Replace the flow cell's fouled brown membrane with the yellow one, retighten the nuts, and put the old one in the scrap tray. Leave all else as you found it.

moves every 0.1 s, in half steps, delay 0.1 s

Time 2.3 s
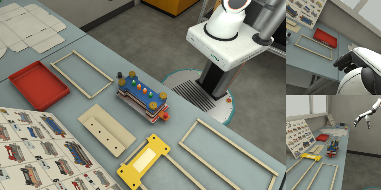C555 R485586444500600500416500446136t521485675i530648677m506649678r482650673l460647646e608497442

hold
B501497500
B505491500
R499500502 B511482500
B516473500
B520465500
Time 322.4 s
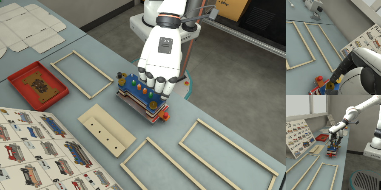C555 R520612334500600500481499402008t522547676i522588678m510564589r486560580l469559572e522512464

R499504504
R499506502500500500500
R499508502
R499508502
R499506502
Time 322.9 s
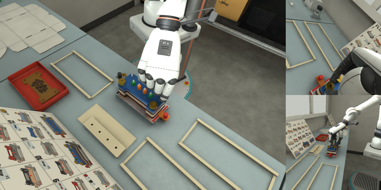C555 R520614334500600500481500402008t522547676i522588678m510564589r486560580l469559572e522512464

R499506502
R499508502
hold
hold
R499498502
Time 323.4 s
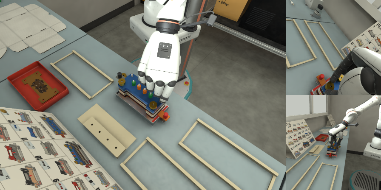C555 R520616334500600500481500402008t522547677i522588678m510564589r486560580l469559572e522513463

hold
Rt500511497r499501499
Rt500505499i500495499r500501500
Rt500499500i500501500r500499500
Rt500499500r500499500
Rt500498500i500502500
Rt500498500i500502500
Rt500496500i499504500
Rt500494500i499505500m500497505r500500505l501498505
Rm500499505r500499505l500498504
Rm499499510r500498510l501497508
Rm499500507l500499505
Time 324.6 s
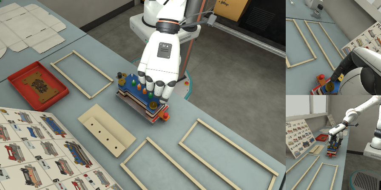C555 R520616334500600500481500402018t521539677i521595679m510562593r486559584l469558576e522512463

Rm500500504r500499506l500500504
Rm500500503r500500503l500500502
Rm500500503r500500503l501500502
R499496502l501500502
R499486502m500500503l501500502
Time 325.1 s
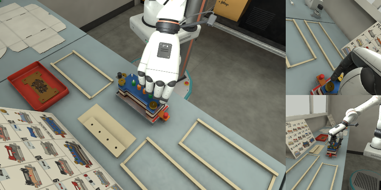C555 R520616334500600500481500402019t521538677i521596679m509561601r486557593l469556582e522512463

R499472502m500500503l500499502
R494458509500504500500m500500503l500499501
R485454519500512500500
R465462538500528500500
R442480561500546500500
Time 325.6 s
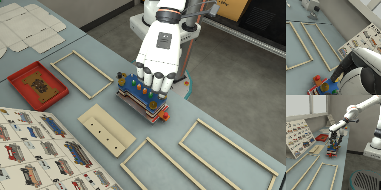C555 R518608336500600499476499403019t521538677i521596679m509561605r486557594l470555585e522511467

R424492581502562501500
R415498591502568501500
R411504592501570502500
R414514588503568503500
R428530574505558504500
